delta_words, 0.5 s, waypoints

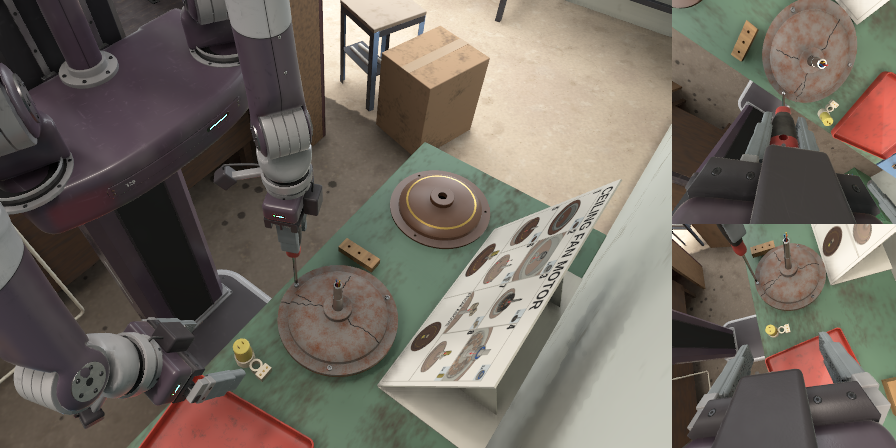R -174 659 274, 39 82 42, 73 0 -68, 94. L -68 657 473, 0 100 0, -22 0 -97, 33. Base. Camera 865, 0 80 60, 100 0 0

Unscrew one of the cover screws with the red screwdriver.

R away 1 L left 3 near 4 cw 45 close 10 B500500500
